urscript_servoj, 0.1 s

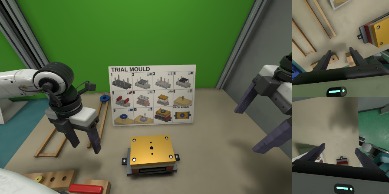R joints 111 38 -96 97 -73 95 -41, 461 -170 221, 0 0 -100, -99 -16 0, 128. L joints 84 83 -80 140 -82 95 64, 263 302 116, -10 -2 -100, 13 -99 1, 77. Torso joints 384. Base. Camera 149 32 513, 71 29 -64, 38 -93 0
servoj([1.9368, 0.6640, -1.6796, 1.6935, -1.2683, 1.6521, -0.7093]) # right
rq_move(0) # right
servoj([1.4715, 1.4520, -1.4013, 2.4389, -1.4327, 1.6604, 1.1245]) # left
rq_move(102) # left
set_torso([0.384])
set_base([0.000, 0.000, 0.0000])

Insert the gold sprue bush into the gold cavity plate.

servoj([1.9438, 0.6614, -1.6765, 1.6877, -1.2630, 1.6604, -0.7110]) # right
servoj([1.4390, 1.6862, -1.4064, 2.4480, -1.4200, 1.6211, 1.2167]) # left
rq_move(119) # left
set_torso([0.380])
